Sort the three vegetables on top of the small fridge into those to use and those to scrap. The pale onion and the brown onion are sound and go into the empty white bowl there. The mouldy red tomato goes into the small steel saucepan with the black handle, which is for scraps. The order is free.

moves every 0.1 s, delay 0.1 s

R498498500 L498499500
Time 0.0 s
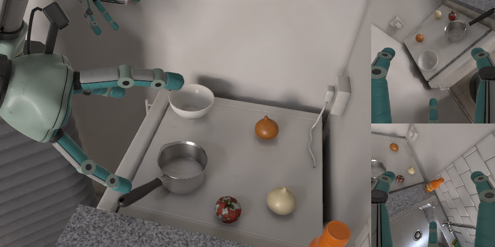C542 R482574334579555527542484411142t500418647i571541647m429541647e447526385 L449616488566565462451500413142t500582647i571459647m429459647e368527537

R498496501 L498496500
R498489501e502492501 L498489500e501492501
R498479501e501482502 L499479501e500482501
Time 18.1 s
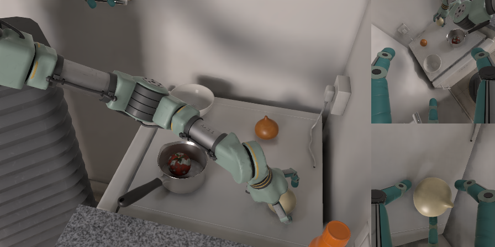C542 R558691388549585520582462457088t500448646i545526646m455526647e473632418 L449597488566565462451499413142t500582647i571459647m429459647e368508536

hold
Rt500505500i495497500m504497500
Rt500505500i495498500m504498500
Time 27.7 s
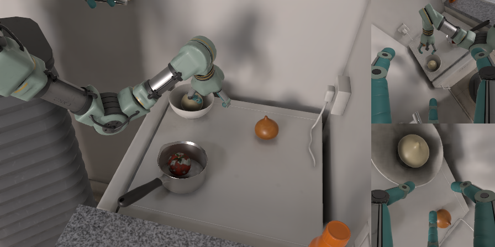C542 R522669467525586544594468510075t500454646i539523646m460523647e447654430 L449597488566565462451499413142t500582647i571459647m429459647e368508536

R557507456509524500500e520476515
R555511460508522500500e523471515
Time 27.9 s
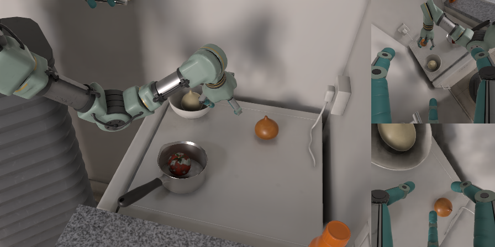C542 R531669460531584545595468496075t500454646i539523646m460523647e450651431 L449597488566565462451499413142t500582647i571459647m429459647e368508536

R552514466507520500500e525469514
R543516476505515499500e522470513
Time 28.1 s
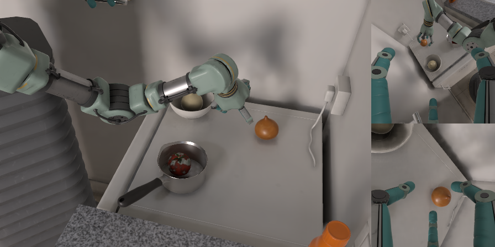C542 R540671453536582545593469482075t500454646i539523646m460523647e453648433 L449597488566565462451499413142t500582647i571459647m429459647e368508536

R533516486503511499500
R520512494502507499500
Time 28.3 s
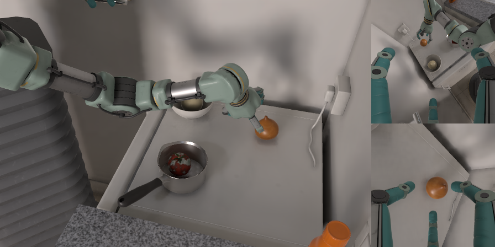C542 R548673448540580544591470472075t500454646i539523646m460523647e457643435 L449597488566565462451499413142t500582647i571459647m429459647e368508536

hold
hold
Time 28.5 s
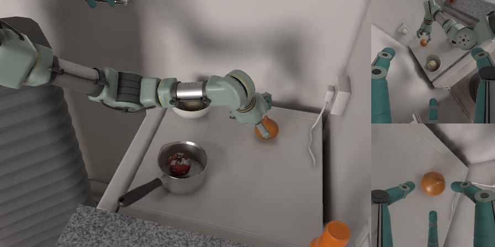C542 R552676447542580544590470468075t500454646i539523646m460523647e459640436 L449597488566565462451499413142t500582647i571459647m429459647e368508536

hold
hold
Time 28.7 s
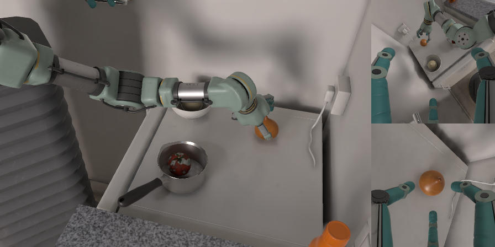C542 R553677447543579543589470467075t500454646i539523646m460523647e459639436 L449597488566565462451499413142t500582647i571459647m429459647e368508536

R499499500
hold
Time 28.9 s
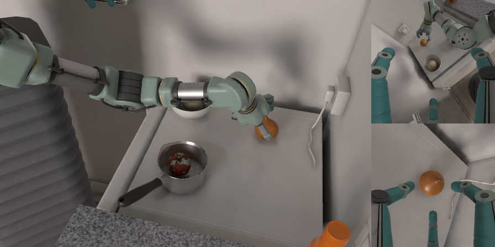C542 R553677447543579543589470466075t500454646i539523646m460523647e459639436 L449597488566565462451499413142t500582647i571459647m429459647e368508536

hold
R504510504t500496500i504502500m496502500e506490505
R510521510499500500500t500494500i505503500m495503500e510485505
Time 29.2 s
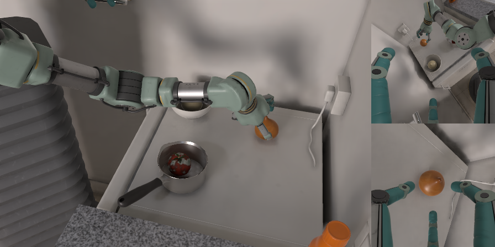C542 R553677447543579543589470466075t500454646i539523646m460523647e459639436 L449597488566565462451499413142t500582647i571459647m429459647e368508536

R515532515t500495500i505503500e515479505
R516536518e518478500
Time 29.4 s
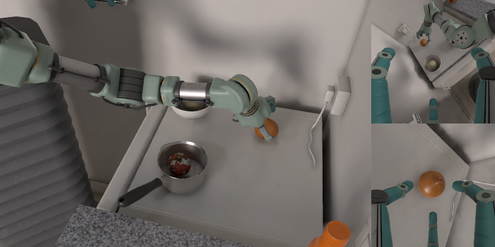C542 R555681448543579543589470467083t500450646i542525646m457525647e460638437 L449597488566565462451499413142t500582647i571459647m429459647e368508536

R514531516e518480497
R510523513e516484495
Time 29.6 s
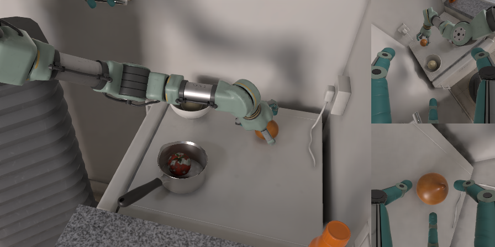C542 R558687451543580543589470467086t500449646i544526646m456525647e463635438 L449597488566565462451499413142t500582647i571459647m429459647e368508536

R506512507
hold
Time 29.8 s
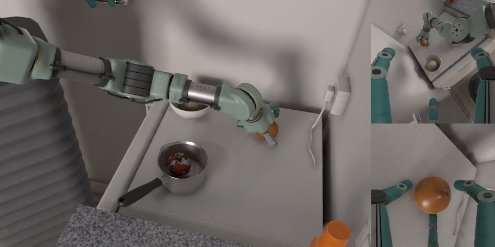C542 R560691453543580543589470467086t500449646i544526646m456525647e465632437 L449597488566565462451499413142t500582647i571459647m429459647e368508536

hold
hold
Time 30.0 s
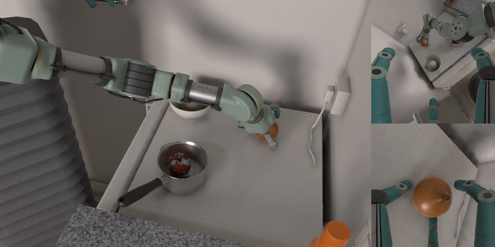C542 R561691454543580542589469467086t500449646i544526646m456525647e466631437 L449597488566565462451499413142t500582647i571459647m429459647e368508536

R498498500
hold
Rt500504500i496498500m504498500
Rt500505500i496497500
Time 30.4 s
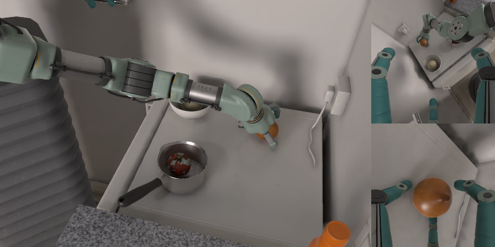C542 R561691454543580542589469467086t500449646i544526646m456525647e466631437 L449597488566565462451499413142t500582647i571459647m429459647e368508536

Rt500505500i496497500m504498500
Rt500505500i496497500m504498500
